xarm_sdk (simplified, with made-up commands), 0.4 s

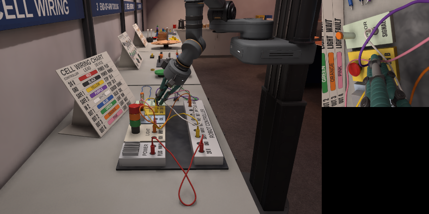R 497 113 83, 47 -29 -83, -79 -55 -26, 16. Base. Camera 458 1173 475, 3 -93 -37, -100 -2 -2
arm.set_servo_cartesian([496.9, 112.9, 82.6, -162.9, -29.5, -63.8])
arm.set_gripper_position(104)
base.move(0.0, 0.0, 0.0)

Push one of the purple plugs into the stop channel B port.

arm.set_servo_cartesian([497.3, 113.1, 73.5, -163.0, -29.5, -63.7])
arm.set_gripper_position(56)
